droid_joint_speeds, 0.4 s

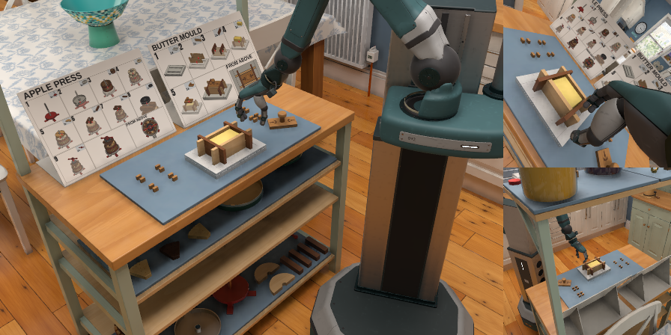R joints 101 33 124 -14 0, -19 -494 130, 0 0 -100, -19 -98 0, 50, tips 15 14 124, 21 79 125, 5 79 125. Torso joints 706. Base. Camera 1299 -27 961, -76 -28 -59, -31 95 -4

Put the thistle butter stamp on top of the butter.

[0.01, 0.00, 0.00, 0.00, -0.01, 0.48, 0.000, 0.000, 0.000, 0.000, 0.000, 0.000, 0.000, 0.000, 0.000, 0.000, 0.000, 0.000, -0.414]
